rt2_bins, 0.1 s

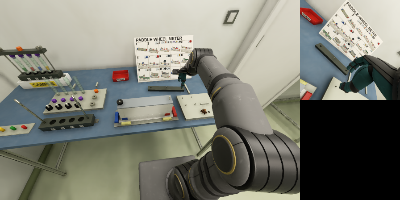R 468 -73 158, 0 1 -100, 98 -18 -1, 40, tips 12 13 105, 20 65 106, 5 66 105. Base. Head -7 47. Camera 18 149 529, 68 -8 -73, -12 -99 0

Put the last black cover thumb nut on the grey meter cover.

0 124 110 124 128 129 140 130 128 128 128 128 128 128 128 128 128 128 128 128 128 128
